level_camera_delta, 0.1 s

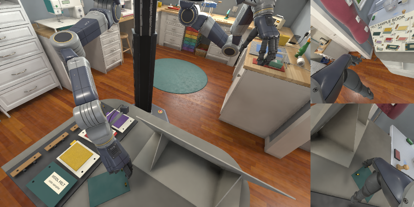R -101 524 231, -19 97 17, 74 25 -62, 96, tips 15 -13 123, 24 106 124, 6 106 126, -10 41 66, -21 39 60. L 407 221 549, 0 100 0, -21 0 98, 96, tips 15 12 123, 21 -106 124, 4 -106 125, -13 -107 122, -28 -104 102. Base. Camera 597, 5 69 73, 100 -7 0

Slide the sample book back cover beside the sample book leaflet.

R500502497500500501500t499501501i500501500m500501500r500500500l500500500 L500500501500500500500 B500500500
